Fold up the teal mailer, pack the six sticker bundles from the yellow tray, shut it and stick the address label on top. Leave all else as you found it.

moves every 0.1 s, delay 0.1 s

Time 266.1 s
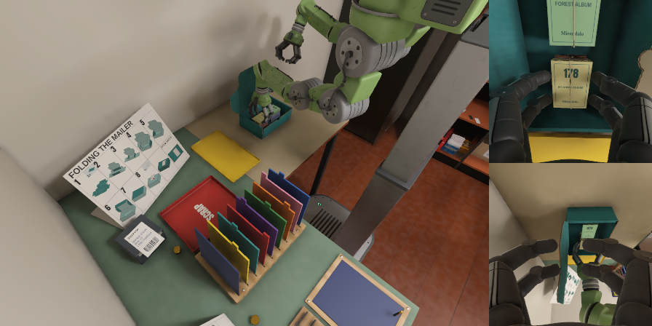C549 R552666567465585461571497429028t519478630i518522631m482522630r482478631e613614524 L523705512502600502572500431055t519536646i518465646m482465646r482536647e555628442

hold
L500498499
L500488499
L500475499
L501461499
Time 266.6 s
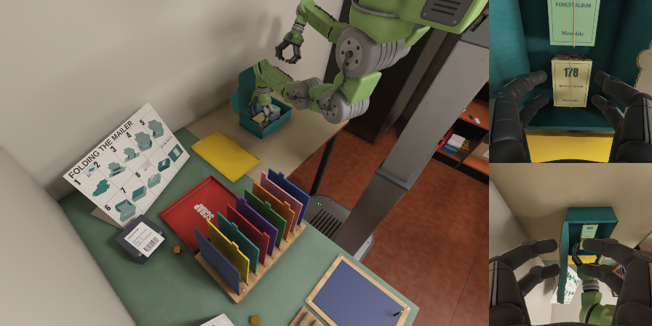C549 R552666567465585461571497429028t519478630i518522631m482522630r482478631e613614524 L523703512502600502572500431063t519539646i518461646m482461646r482540647e555628442

L500452498500502500500
L495452492500511500500
L490458485499522500500
L485471480499530500500
L483483478499536500500
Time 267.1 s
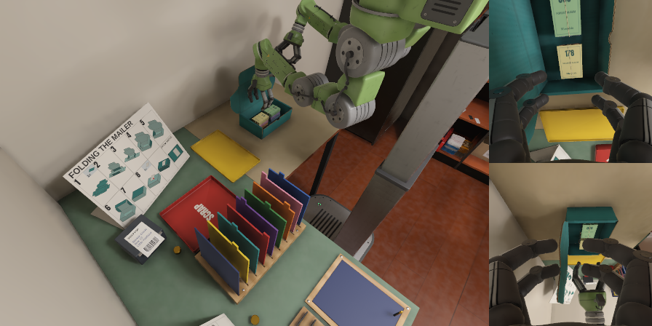C549 R552666567464585461571497429028t519478630i518522631m482522630r482478631e613614524 L521680508501600502559501420063t519540646i518461646m482461646r482540647e556621438

L482489476499538501500
L481489476499538501500
L482489476499538501500
L483489477499538501500
L482488476499538501500
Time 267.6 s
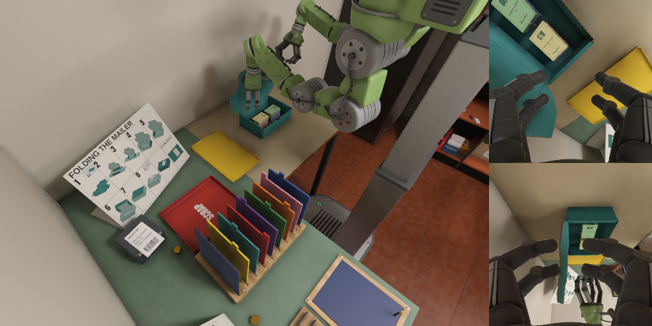C549 R552666567465585461571497429028t519478630i518522631m482522630r482478631e613614524 L511673494501600501492501400063t519540646i518461646m482461646r482540647e555623432

L482489477499537501500
L484490480499533501500
L488492483499526501500
L493495490500515500500
L498498496500505500500
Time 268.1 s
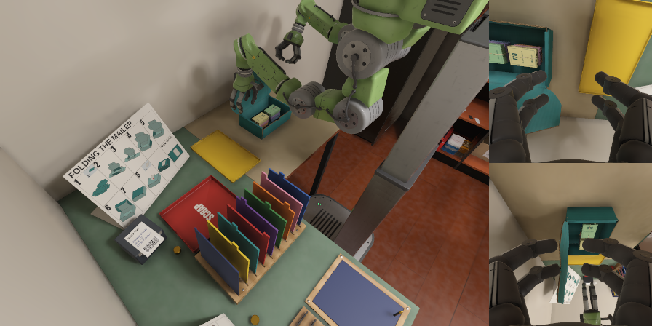C549 R552666566465585461571497429028t519478630i518522631m482522630r482478631e613614524 L501667481499600500434500425063t519540646i518461646m482461646r482540647e552624427

hold
hold
Lm500499500
Lt500505502i500494502m500494502r500505502
Lt500516503i500483503m500484503r500516503
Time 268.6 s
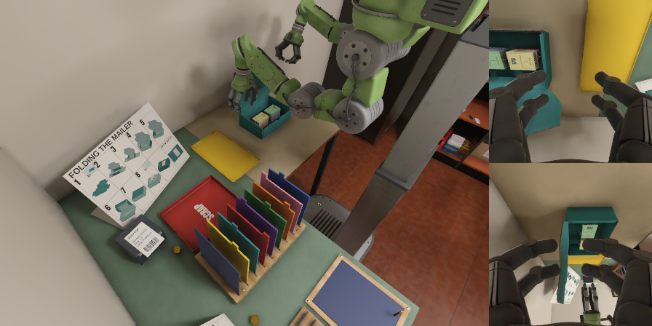C549 R552666567465585461571497429028t519478630i518522631m482522630r482478631e613614524 L500667480499600500431500428063t519540646i518461646m482461646r482540647e552624427

Lt500526502i500473501m500473501r500527501
Lt500524499i500473498m500473498r500527498
Lt500518497i500482497m500481497r500519497
Li500491498m500491498r500509498
hold
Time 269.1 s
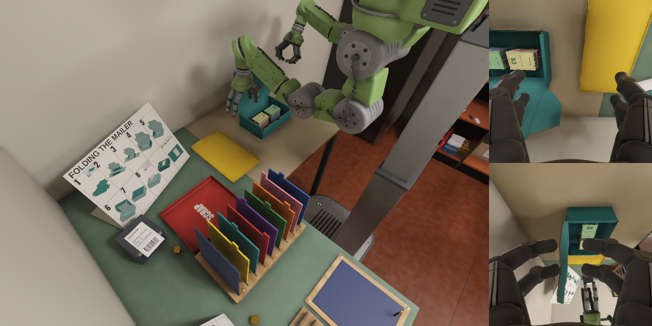C549 R552666567465585461571497429028t519478630i518522631m482522630r482478631e613614524 L500667480499600500431500428125t519570648i518429647m482429647r482571648e552624427

hold
hold
R490504495 L497499501503510500500t500494500i500503500m500503500r500497500
R480510491 L493498503507520500500t500489500i500509500m500509500r500492500
R476512490501501500500 L490497504509526500500t500488500i500512500m500512500r500489500
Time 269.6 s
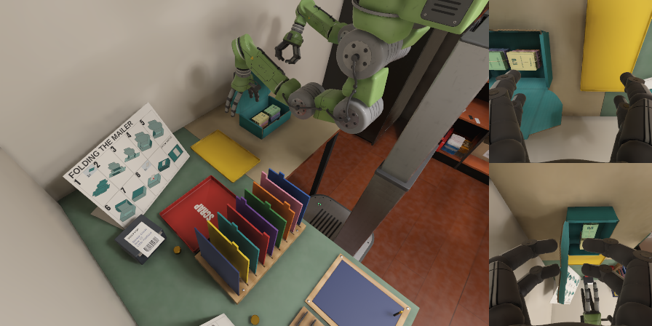C549 R550667566464585461571497429028t519478630i518522631m482522630r482478631e612614524 L499667480499600502427501432126t519572647i518427646m482427647r482573647e552625427

R477511491 L489497504510529500500t500491500i500512500m500511500r500489500
R486506494 L489497504511530501500t500494500i500512500m500511500r500489500
L489496504511530501500t500495500i500512500m500511500r500490500
L489496505511530500500t500495500i500512500m500511500r500490500
L489496505511531500500t500494500i500512498m500511500r500489500
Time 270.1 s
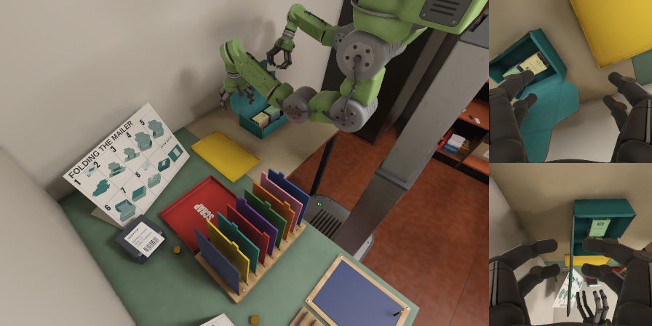C549 R541672563464585462570498429028t519478630i518522631m482522630r482478631e608616523 L491666483506597521401509487093t519556647i518448647m482447647r482554647e545627426

L489497505511531501500t500493500i500512493m500511495r500489497
L489497505511530501500t500492500i500513488m500511491r500489493
L489497505511530500500t500492499i500512487m500512485r500488487
L489497506511530500500t500492495i500510491m500511489r500489487
L491501514510528501500t500491491i500510495m500511493r500490491
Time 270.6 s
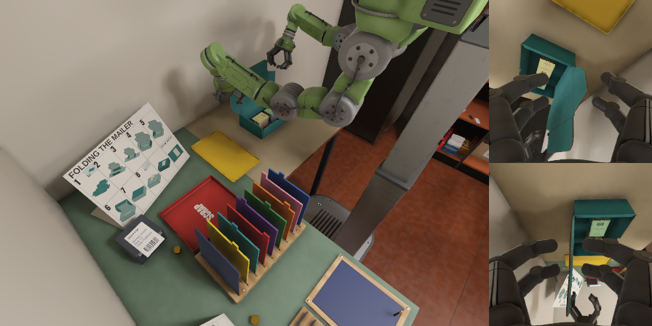C549 R541672563464585462570498429028t519478630i518522631m482522630r482478631e608616523 L483666487521592532409507540064t519546647i518467635m482464638r482537640e536625428

L495507522509524501500t500491488i500508498m500510497r500490495
L500511527505514500500t500489489m500506499r500492499
L504512526502504501500t500490493i500503500m500504500
L505507516t500492497m500502500r500497500
Lt500494499e499506504
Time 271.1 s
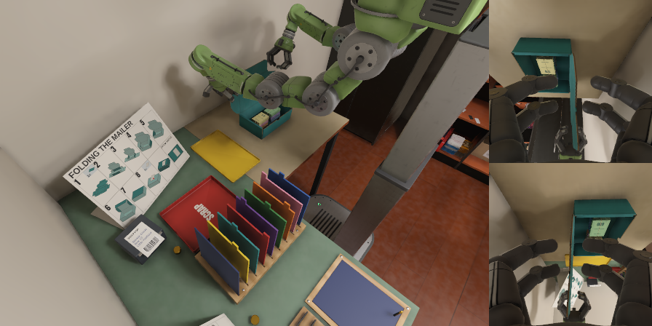C549 R541672563464585462570498429028t519478630i518522631m482522630r482478631e608616523 L480670500533588534428500570036t519530632i518477630m482477631r482523631e526621437

Lt500495500
R501499498
Lt500498500
hold
R498504498 L502504502
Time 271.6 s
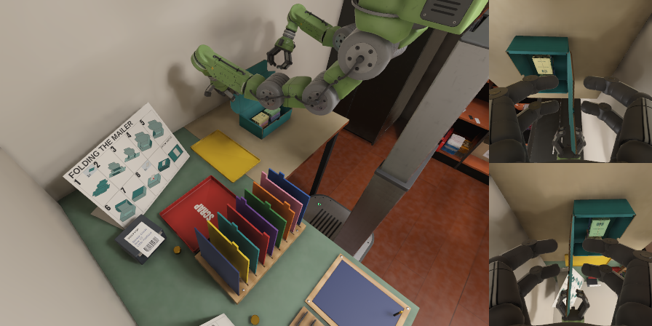C549 R541672563464585462570498429028t519478630i518522631m482522630r482478631e608616523 L481671501532588534428499569029t519522631i518478631m482478631r482522631e526622437

R495512496 L504512507500500499500
R493518493500501500500 L506517510
R492520492 L507519510
R493519491 L508519508
R495517491500500500500 L508517507
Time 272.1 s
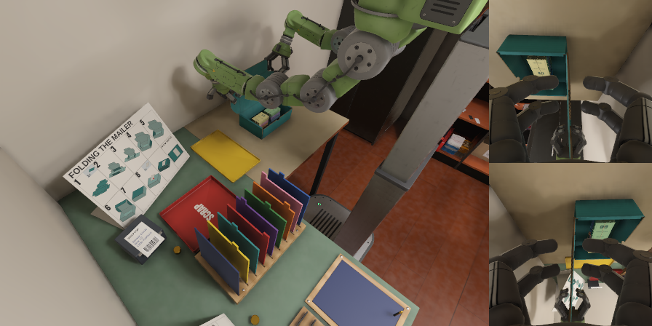C549 R538679561464585462570497428028t519478630i518522631m482522630r482478631e606618523 L482678505533588534428501569028t519522631i518478631m482478631r482522631e526623439

R497512493 L507512504
R499505496
hold
hold
hold
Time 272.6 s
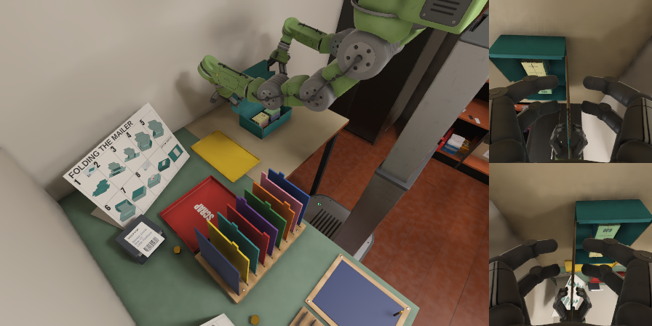C549 R536685558464585462570497428028t519478630i518522631m482522630r482478631e605620522 L485683508533588534428500569028t519522631i518478631m482478631r482522631e528625440

hold
hold
R502498499
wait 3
Rt500506500i500495500m500496500r500505500 Lt500495500i500505500m500505500r500495500
hold
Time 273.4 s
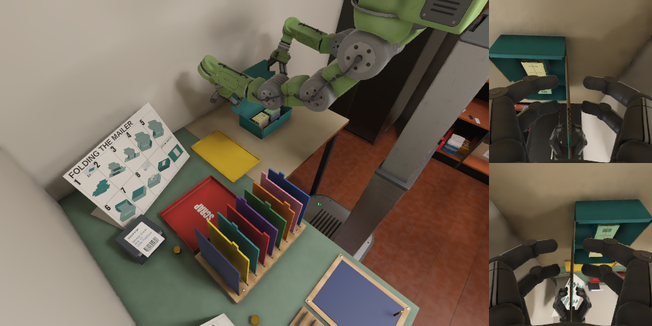C549 R536684558464585462570497428028t519478630i518522631m482522630r482478631e606620522 L485683508533588534428500569028t519522631i518478631m482478631r482522631e528625440

Ri500495500m500496500r500505500 Li500505500m500505500r500495500
Rt500503500i500495500m500496500r500505500 Lt500497500i500505500m500505500r500495500
Ri500495500m500496500r500505500 Li500505500m500505500r500495500
Rt500502500i500495500m500496500r500505500 Lt500497500i500505500m500505500r500495500
Rt500503500i500495500m500496500r500505500 Lt500497500i500505500m500505500r500495500
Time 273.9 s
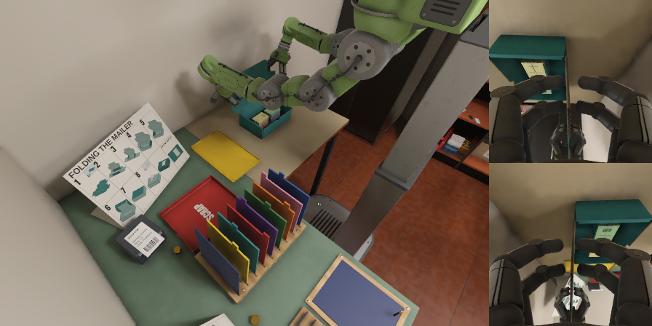C549 R536684558464585462570497428013t519485630i518514631m482515630r482486631e605620522 L485683508533588534428500569014t519516631i518486631m482486631r482514631e528625440

Rt500503500i500495500m500496500r500505500 Lt500496500i500505500m500505500r500495500
Rt500504500i500495500m500496500r500505500 Lt500496500i500505500m500505500r500495500
Rt500504500i500495500m500496500r500505500 Lt500496500i500505500m500505500r500495500
Rt500504500i500500499m500496501r500500499 Lt500496500i500500499m500505500r500499500
Rt500504500m500495500r500499499 Lt500495499i500499499m500500499r500500499
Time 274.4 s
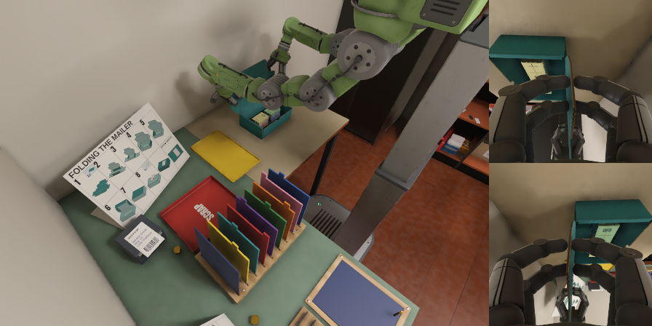C549 R536684558464585462570497428002t519490631i518508631m482510630r482491631e605620522 L485683508533588534428500569002t519510631i518492631m482492631r482508631e528625440

Rt500504500i500501499m500495500 Lt500500499i500502499m500502499r500498499
Rt500500499i500496498m500498498r500504498 Lt500498498i500508497m500507496r500492496
R502499498500502500500t500503497i500490495m500494495r500510495 L502499499500498500500t500495496i500513493m500512493r500487493
R502499497500505500500t500506495i500486492m500489492r500514492 L502499498500495500500t500492494i500514491m500514491r500485490
R503498497500511500500t500507495i500487492r500514492 L503499497500489500500t500492495i500513492r500485491
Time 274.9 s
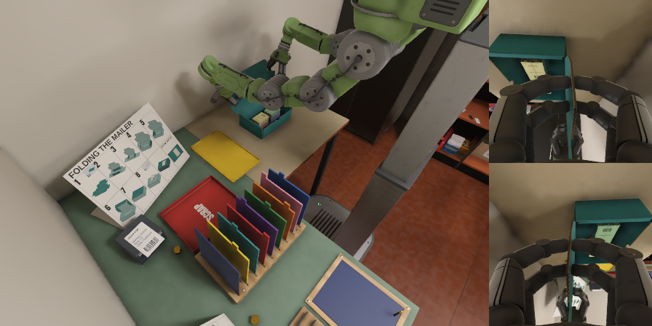C549 R536685558464585463568497427000t519492630i518508630m482507630r482492630e606621521 L485683507532588535426500567000t519508630i518493630m482493630r482508631e528625440

R503498496500519500500i500488493m500488493 L505499497500481500500r500486491
R503498494500527500500r500512493 L507499497500474501500
R503498492501532501500m500488492 L509499497501468501500
R502498489501536501500e512511481 L511499499501464500500e534525481
R501498487500538500500e520520464 L513499500501462500500e518513491
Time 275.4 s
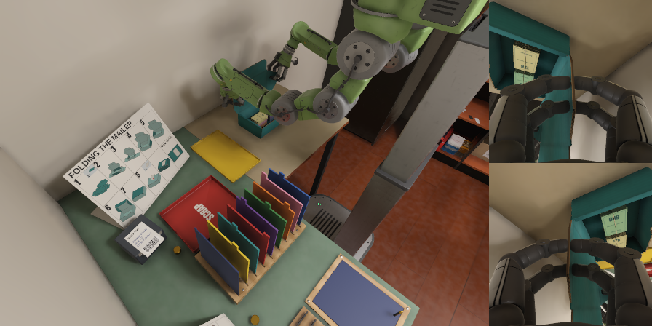C549 R537684556451586483528497404000t519492630i518507630m482507630r482493630e615629509 L488683505513588545404500528000t519508630i518494630m482493630r482508631e540634432

R499500485501540502500e511517479 L514501501502460501500e537519482
R499502484503539505500e523519460 L516503501505460503500e523514488
R499503483506537509500e514512476 L518504502508463505500e539518477
R499506482507535512500e528517463 L519506502512464508500e523511486
R500508482509532516500 L518509501515468509500
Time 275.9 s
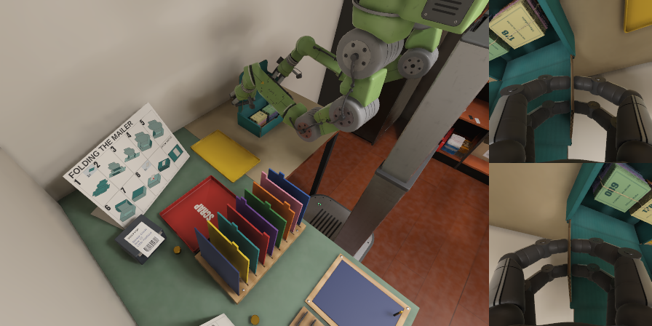C549 R536685550447581524458500409000t519492629i518507630m482506630r482492630e627637489 L497684505475584548410497457000t519508630i518494630m482494630r482508631e560644421

R500511484510528518500 L516512501518472511500
R500512487510522519500 L514514500519478511500
R500514489511515519500 L511515500519485512500
R502514491513508518500 L509517498518492513500
R503515492515503517500 L507518497516498515500
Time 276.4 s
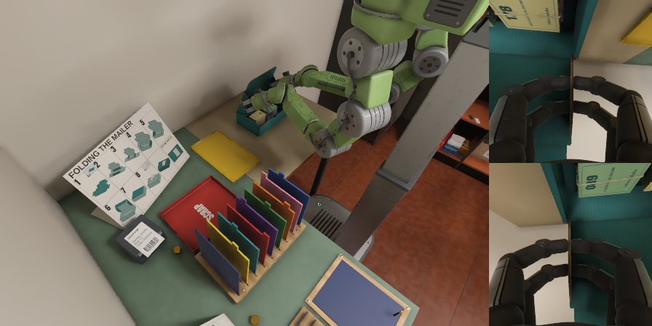C549 R536689544442554561424493435000t519492629i518507630m482506630r482492630e641645476 L505690506439559553436503423000t519508630i518494630m482494630r482508631e574650407

R503515493515500515500 L505518496514500515500
R502514495513499513500 L504517497512500513500
R500512497510499510500 L503515499510501511500
R498509498508499507500i500489494m500489493r500513492 L501512501507501508500
R497505499505499504500 L501508502504501505500
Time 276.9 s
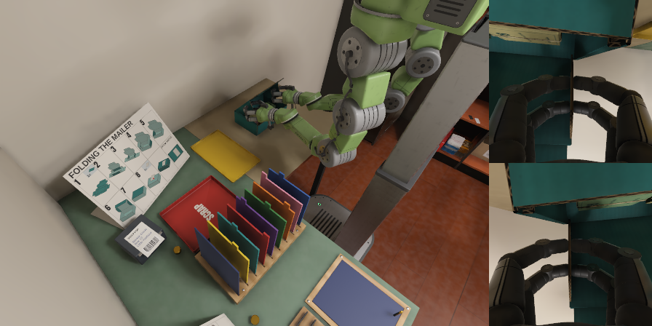C549 R538695543434525571426489434000t519492630i518507630m482506630r482492630e648652473 L506697505428529563436506423000t519508630i518494630m482494630r482508631e577654400

R497502499 L501505502
R498500499501499500500
hold
hold
Lt500496498i500506497m500506496r500492496
Lt500500499i500501500m500501500r500499500
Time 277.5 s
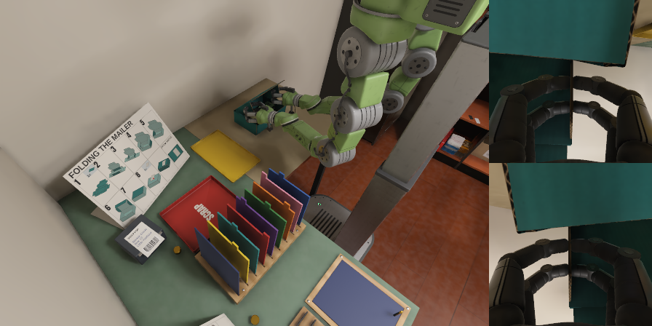C549 R537696543432520570427489433000t519492630i518506630m482506630r482491631e647653473 L506698505427525564436506424000t519508630i518494630m482495630r482509631e576654400

Lt500501500i500499500m500499500r500501500
Lt500502500i500498500m500498500r500501500
Rm500490493r500515490 Lt500502500i500498500m500497500r500501500
Lt500502500i500497500m500497500r500501499
Lt500509501i500490500m500490500r500507499
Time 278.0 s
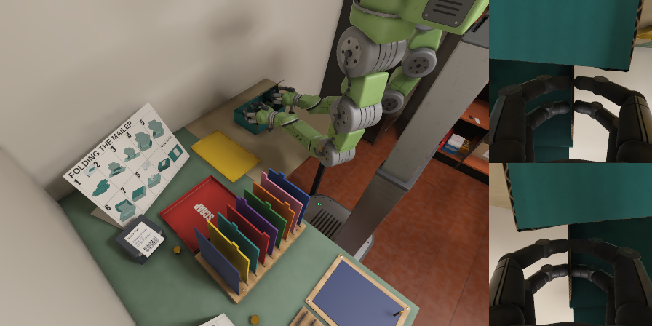C549 R537696543432521570427489433000t519492630i518506630m482506630r482491630e647653473 L506699506427526564435506424004t519511630i518492630m482492630r482512632e576654401

Lt500515501i500486500m500485500r500513498
Lt500516501r500513498
Lt500511500r500507499
Lt500500499r500501500
Lt500495499r500498501
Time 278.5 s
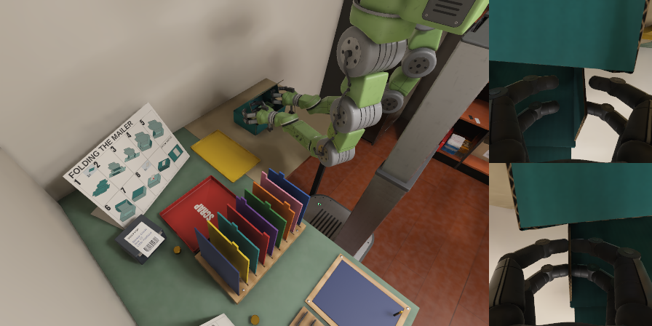C549 R537696543432521570427489433000t519492630i518506630m482506630r482492630e647653473 L506699506427526564435506424036t519530631i518478630m482478630r482525630e576654401

Lt500494499
Lt500497500
hold
hold
L506498495
L516494486
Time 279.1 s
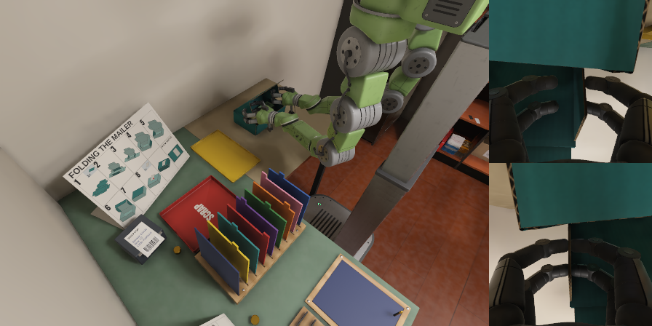C549 R537696543432521570427489433000t519492630i518506630m482506630r482492630e647653473 L506699506427526564435506424030t519523630i518478630m482477630r482523630e576654401

L516491474498500498500
L507489465495501494500t500499500
L496490465492502491500
L487490474491502489500
L483491483490502489500
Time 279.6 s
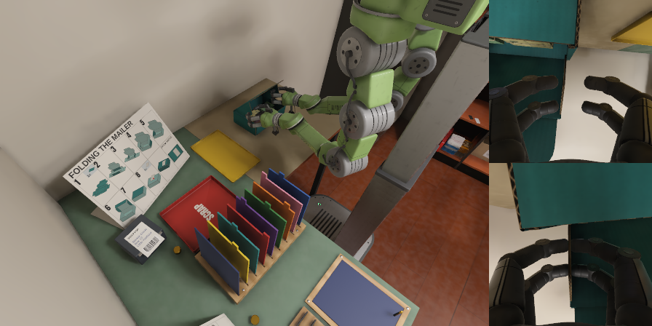C549 R537696543432521570427489432000t519492630i518506630m482506630r482492630e647653473 L510695492431536562435505425030t519523631i518478630m482477630r482523630e583651387

Re500499500 L483492486490502489500e505485510
L483489488486502484500e497485518
Re498497501 L484484491481503478500e485487530
Re499501500 L492476496478505475500e471484539
Re500503500 L502465499475504475500e462473544
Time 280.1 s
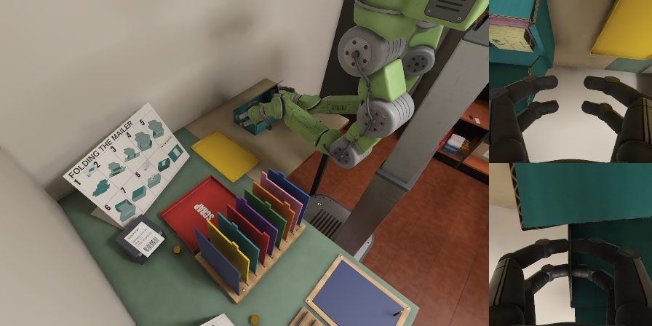C549 R537696543432521570427490432000t519492630i518506630m482507630r482492630e647652473 L502688483448568552433506426030t519523631i518478630m482477630r482523630e583644395

Re500502500 L512454502473503476500e457464548
L521447505472502477500
L527454514475501480500
L533471528481501485500
L538486539486500489500
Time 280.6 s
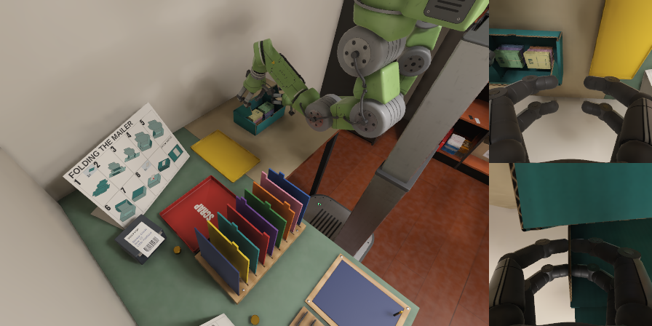C549 R537696543432521570427490433000t519492630i518506630m482507630r482492630e647653473 L510664485486598515431502428030t519523631i518478630m482477630r482523630e563625419

L540495543490500491500
L535503537494500493500
R500500499 L523514524496500495500
L512518512
hold
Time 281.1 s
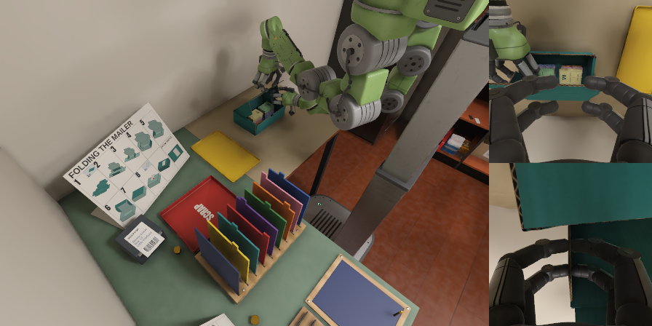C549 R537696543432521570427489433000t519492630i518506630m482507630r482492630e647653473 L528662504501600498431499428030t519523631i518477630m482477630r482523630e559614438

L501502499
hold
hold
Rt500504498i500494497m500493496r500508495 L500508495
Rt500501500i500499500m500499500r500501500 L500516491
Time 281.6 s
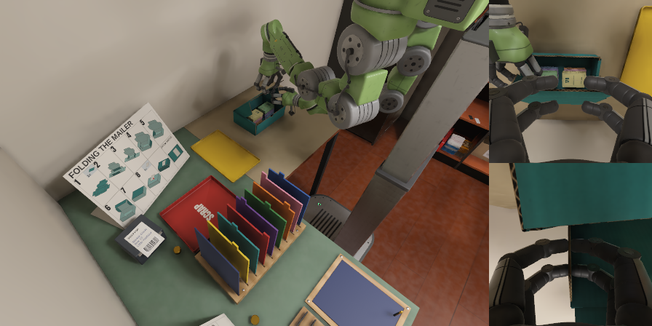C549 R537696543432521570427489433000t519492630i518506630m482507630r482492630e647653473 L529665505502600498431500428030t519523631i518477630m482477630r482523630e559615438

Rt500499500i500501500m500501500r500499500 L503515491
R501499498t500498500i500502500m500502500r500498500 L505510493
R509495489t500498500i500502500m500502500r500498500 L504505495
R520491482500500500500t500498499i500503500m500503500r500498500
R532490489496500496500t500492499i500509500m500508500r500492499 Lm500500501
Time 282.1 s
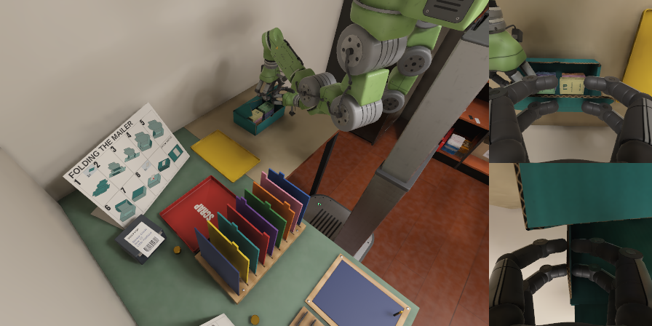C549 R538696541432521570427490433003t519489631i518508630m482509630r482490631e650653472 L530671502502600498431500428030t519523631i518477630m482477630r482523630e561619435

R538488501492499492500t500485500i500514500m500513500r500487500
R530489510490498491500t500484500i500517500m500516499r500484500
R517490514490498491500t500491500m500512500
R510492515490498490500r500494500
R509493514490498489500
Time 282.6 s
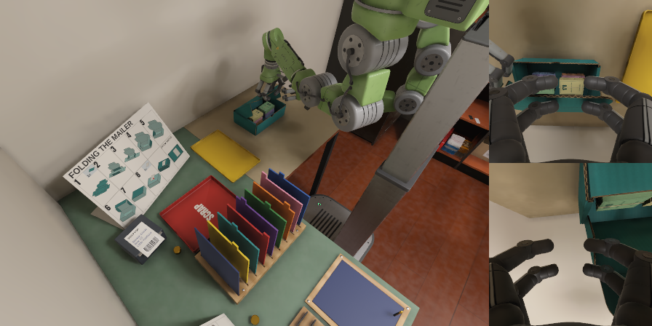C549 R554691542435539565427489433037t519472630i518525631m482525630r482474630e661648465 L530671501502600498431500428030t519523631i518477630m482477631r482523630e560619435

R507491515487497487500
R503488519481496482500
R493486525478496478500
R477487534480497477500
R463489540484498478500 Lm500499500
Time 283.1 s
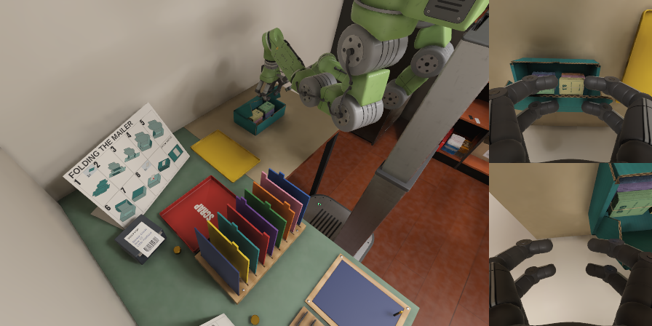C549 R556687551448573545428491431040t519472630i518528630m482528630r482472630e645646473 L530671501502600498431500428030t519523631i518477630m482477631r482523630e560619435

R452493534488499482500
R448497519492499487500
R450502497496500492500
R454505480
R457508473 L502499497
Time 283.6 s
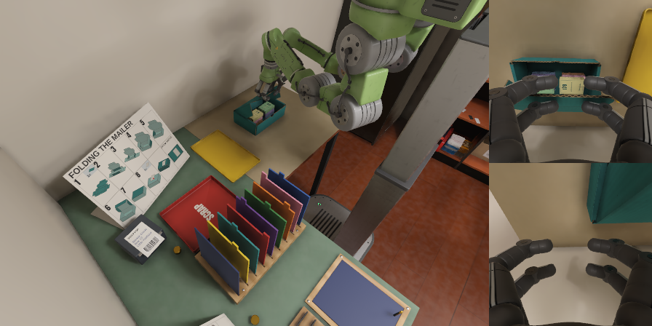C549 R532686564471592527428498430040t519472630i518528630m482528630r482472630e610633501 L530671502502600498431500428030t519523631i518477630m482477630r482523630e561619435

R459509474
R464508477
R472506482
R485503490 Lm500500501
hold
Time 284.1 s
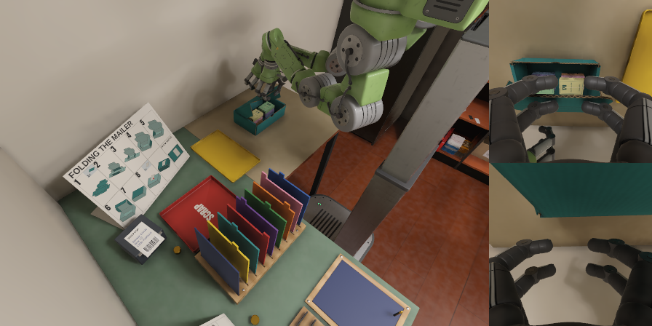C549 R510691552472592527428498431040t519472630i518528630m482528630r482472630e595627500 L530671501502600498431500428030t519523631i518477630m482477630r482523630e561619435

hold
hold
R502504500 L507507496502500501500
R502510501 L513516492503500503500
R502517501 L516525488504500505500
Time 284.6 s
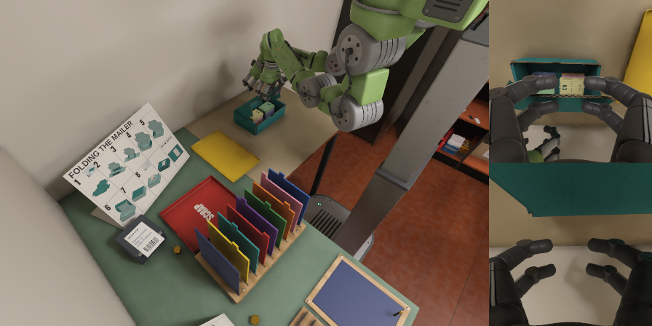C549 R510691552471592527428498431040t519472630i518528630m482528630r482472630e596628500 L531672501501600499431500428030t519523631i518477630m482478631r482523630e562620433

R501521499500499501500 L517531486506500506500
R501522499 L516538486507500507500m500498500
R501520499 L514542487507500508500
R502517498 L510545490507500507500
R501512498 L507545492506500506500
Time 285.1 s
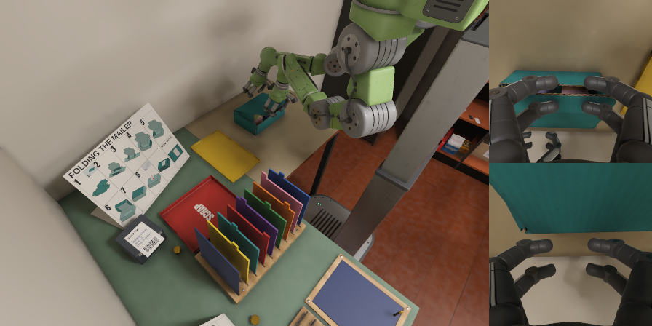C549 R510704552471592527429497430040t519472630i518528630m482528630r482472630e595629501 L539693494488599511431500428029t519523631i518477630m482477630r482523630e571634415

R501508499 L505537494
R503507498 L505526496
Rt499500502i500501502e497494501 L503521497502500502500m500500501
Re498494501 L502522497503500503500
L502524497504500504500
